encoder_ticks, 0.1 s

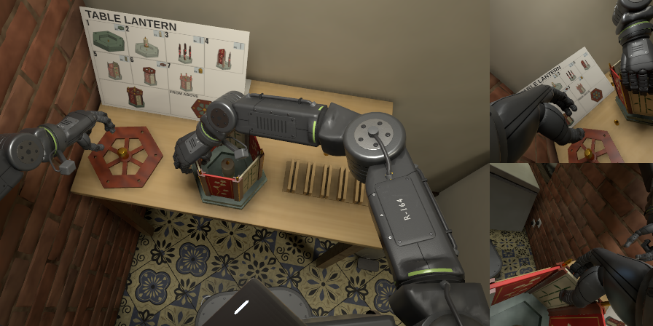R joints 77 5 -107 65 121 -47 -65, 478 110 177, 1 -1 -100, -32 95 -1, 25, tips 12 21 104, 17 58 106, 3 58 105, -10 58 102, -23 60 92. L joints 86 72 -108 98 113 -24 -17, 532 299 260, 3 -27 -96, -88 45 -15, 30, tips 12 -18 105, 20 -60 105, 6 -61 105, -8 -34 55, -18 -33 50. Torso joints 879. Base. Camera 151 25 1063, 34 -3 -94, -9 -100 0
2929,2101,833,2791,3422,1516,1305,25,12,21,104,17,58,106,3,58,105,-10,58,102,-23,60,92,3025,2871,823,3161,3328,1770,1853,30,12,-18,105,20,-60,105,6,-61,105,-8,-34,55,-18,-33,50,879,0,0,2048

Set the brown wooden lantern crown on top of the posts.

2934,2102,834,2795,3422,1515,1309,25,12,20,105,17,58,106,3,58,105,-10,58,102,-23,59,92,3037,2867,802,3166,3282,1784,1908,31,12,-16,105,20,-62,105,6,-63,105,-8,-33,55,-18,-33,50,879,0,0,2048
